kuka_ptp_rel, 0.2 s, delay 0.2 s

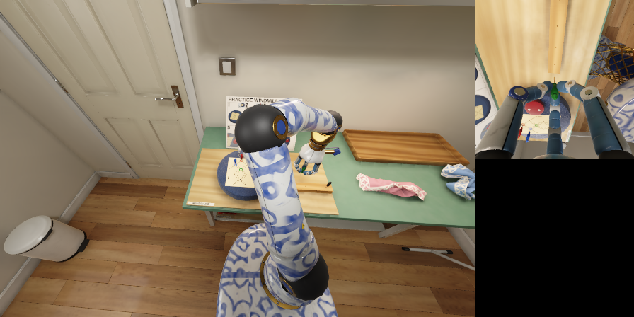R joints -40 38 -79 115 -138 -63 -28, 427 -134 970, 0 0 -100, -87 50 0, 8, tips 0 -12 147, 11 6 147, -10 6 147. Torso joints 520. Base. Head 0 50. Camera 17 151 1540, 64 0 -77, 0 -100 0

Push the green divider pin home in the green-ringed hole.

PTP_REL {A1 -1.86, A2 0.17, A3 -0.22, A4 0.09, A5 0.19, A6 -0.08, A7 1.55}
GRIP(0.0)
